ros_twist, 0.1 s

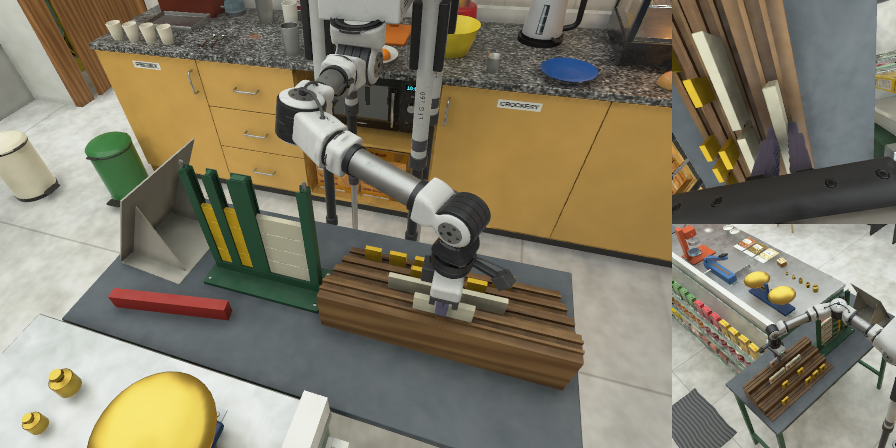R 762 313 141, 0 0 -100, 100 0 0, 11. Base. Camera 1222 302 803, -65 -27 -71, -32 95 -6

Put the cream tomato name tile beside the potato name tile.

twist: {linear: {x: 0.000, y: 0.000, z: 0.030}, angular: {x: 0.00, y: 0.00, z: 0.00}}
gripper: {position: 0.000}
cmd_vel: {linear: {x: 0.000, y: 0.000}, angular: {z: 0.00}}
